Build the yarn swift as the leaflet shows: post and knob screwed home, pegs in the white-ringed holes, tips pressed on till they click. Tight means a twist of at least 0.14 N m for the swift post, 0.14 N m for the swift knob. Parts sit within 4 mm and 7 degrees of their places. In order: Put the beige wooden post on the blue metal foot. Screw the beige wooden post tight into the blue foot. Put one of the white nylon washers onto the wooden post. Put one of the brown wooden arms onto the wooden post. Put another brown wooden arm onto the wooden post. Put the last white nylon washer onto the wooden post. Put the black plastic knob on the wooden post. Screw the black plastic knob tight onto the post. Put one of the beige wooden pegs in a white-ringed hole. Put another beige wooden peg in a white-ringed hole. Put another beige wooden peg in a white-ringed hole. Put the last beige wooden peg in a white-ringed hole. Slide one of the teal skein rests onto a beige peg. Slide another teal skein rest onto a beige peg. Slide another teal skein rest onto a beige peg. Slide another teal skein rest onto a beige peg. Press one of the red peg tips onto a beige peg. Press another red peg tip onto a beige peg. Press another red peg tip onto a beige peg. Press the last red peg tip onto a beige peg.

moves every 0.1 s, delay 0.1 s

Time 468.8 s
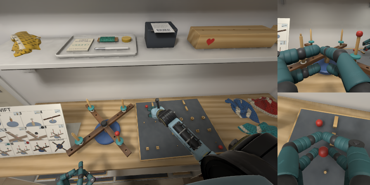C546 R522664363477565572594497533000t519492627i519504626m481515631r481483631e573619261 L437634278500481598600503501000t501500633i519487605m481487606r481513605e440601158 E476546

R465463474500480500500e520489509
R459465471500480500500
R456467470500480500500
R454469471500480500500
R455470474500481500500e500498518
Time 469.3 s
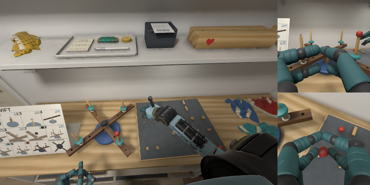C546 R508651354460566564583496555000t519492627i519504626m481515631r481484631e580616264 L437634278500481598600503501000t501500633i519487605m481487606r481513605e440601158 E476546

R456471477499483501500
R456471480499484501500
R455472483499485501500
R453472485500486500500
R452473485500486500500
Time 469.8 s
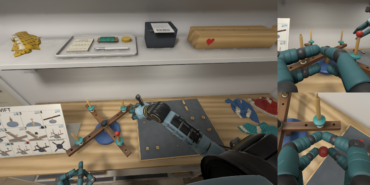C546 R490640345447566554569497572000t519492627i519504626m481515631r481484631e578616271 L437634278500481598600503501000t501500633i519487605m481487606r481513605e440601158 E476546

R451473486500486500500e472502528
R450475485500486500500
R450477485500486501500
R450479484500486501500
R451482483500486501500
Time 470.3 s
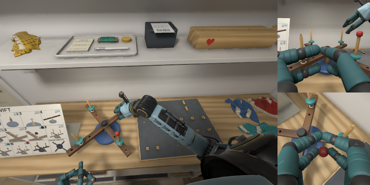C546 R471630340439566543555497583000t519492627i519504626m481515631r481484631e566617281 L437634278500481598600503501000t501500633i519487605m481487606r481513605e440601158 E476546

R452485481500486500500
R452487478500486500500
R452489476500486500500
R453490474500486501500
R454491472500486501500e468495510
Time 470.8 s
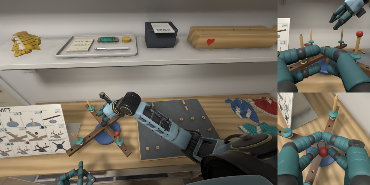C546 R454625333433566533541497591000t519492627i519504626m481515631r481484631e552617287 L437634278500481598600503501000t501500633i519487605m481487606r481513605e440601158 E476546

R455492469500486501500
R456494467500486501500
R458497465500487500500
R460499464500488500500
R465501464500490500500
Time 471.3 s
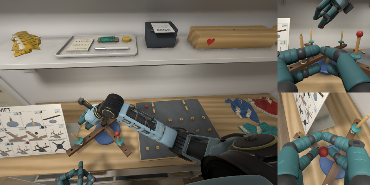C546 R436623322427566520524497597000t519492627i519504626m481515631r481484631e540615289 L437634278500481598600503501000t501500633i519487605m481487606r481513605e440601158 E476546

R471502466500492501500
R478502472500494501500
R485501479500496501500
R492500488
hold
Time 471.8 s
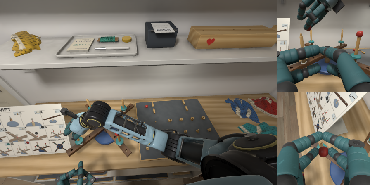C546 R424624310426566512513497599000t519492627i519504626m481515631r481484631e532614287 L437634278500481598600503501000t501500633i519487605m481487606r481513605e441601158 E476546

R500499498500499500500
R501499499
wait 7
R499499500
R496500500
R493500501
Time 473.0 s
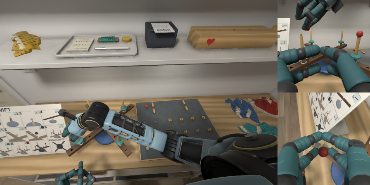C546 R424624309426566511512497599000t519492627i519504626m481515631r481484631e531614287 L437634278500481598600503501000t501500633i519487605m481487606r481513605e440601158 E476546

R491501501
R490502501
R491503501
R493504501
R495504500
